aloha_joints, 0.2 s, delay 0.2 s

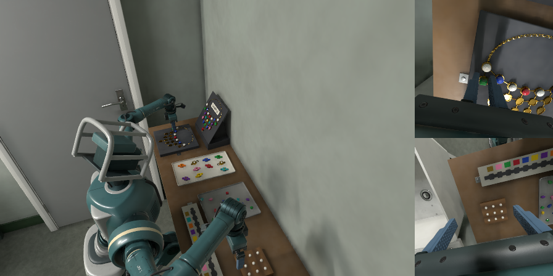R joints -10 123 30 112 -53 92 -145, 353 -326 237, 0 0 -100, 0 100 0, 110. L joints 75 86 -74 61 -91 90 -26, 354 683 38, 1 0 -100, -1 -100 0, 19. Torso joints 255. Base. Camera 157 -792 1124, 21 75 -63, 95 -31 -5
[1.308, 1.506, -1.291, 1.066, -1.587, 1.571, -0.451, 0.17, -0.174, 2.150, 0.521, 1.959, -0.930, 1.607, -2.536, 1.00, 0.255, 0.000, 0.000, 0.000]

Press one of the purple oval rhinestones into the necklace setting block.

[1.336, 1.506, -1.266, 1.071, -1.610, 1.618, -0.446, 0.17, -0.174, 2.149, 0.521, 1.960, -0.930, 1.607, -2.536, 1.00, 0.255, 0.000, 0.000, 0.000]
